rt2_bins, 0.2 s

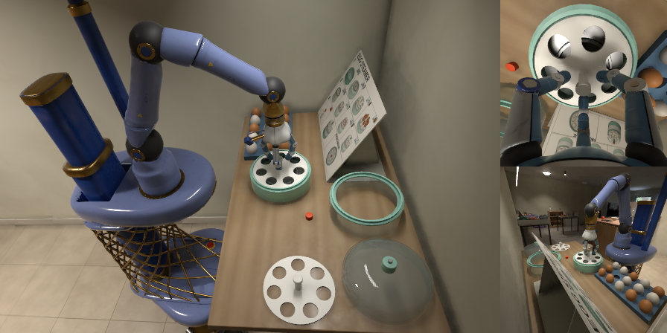R 468 55 102, 0 0 -100, -1 100 0, 45, tips 0 -31 146, 27 15 146, -26 15 146. Base. Camera 582 -702 780, -20 71 -67, 98 15 -13

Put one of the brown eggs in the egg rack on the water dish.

0 128 128 144 128 128 130 174 128 128 128 128 128 128 128 128 128 128 128 128
